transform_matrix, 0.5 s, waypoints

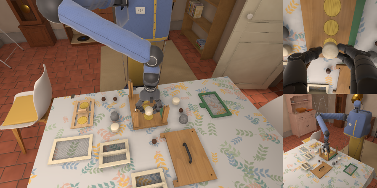R 780 -98 89, 0 0 -100, 0 100 0, 42, tips 0 -33 177, 15 32 178, -15 31 178. Base. Camera 1288 -224 785, -67 11 -73, 16 99 0
matrix: -1.000 -0.001 -0.004 0.780 -0.001 1.000 -0.005 -0.098 0.004 -0.005 -1.000 0.089; gripper: 0.042; thumb: 0.000 -0.033 0.177; index: 0.015 0.032 0.178; middle: -0.015 0.031 0.178
base: 0.000 0.000 0.000

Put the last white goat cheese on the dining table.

matrix: -1.000 -0.001 -0.007 0.711 -0.001 1.000 -0.006 -0.224 0.007 -0.006 -1.000 0.100; gripper: 0.028; thumb: 0.000 -0.025 0.175; index: 0.015 0.024 0.176; middle: -0.015 0.026 0.177
